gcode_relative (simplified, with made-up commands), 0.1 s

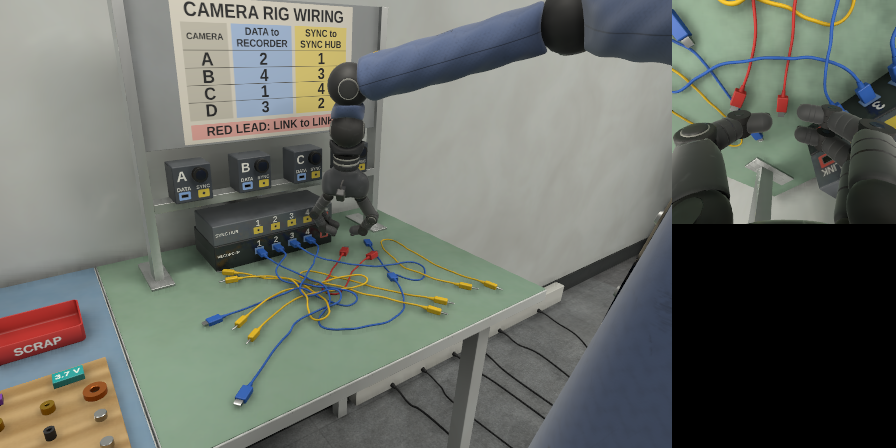R 900 -220 863, 14 -8 -99, 70 71 4, 27, tips 0 -26 159, 15 24 160, -15 24 160. Base. Camera 63 336 1296, 78 -50 -38, -53 -85 2

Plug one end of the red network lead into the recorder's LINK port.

G91 G1 X-0.7 Y1.0 Z-10.6 A0.1 B0.0 C-1.0 S27.4
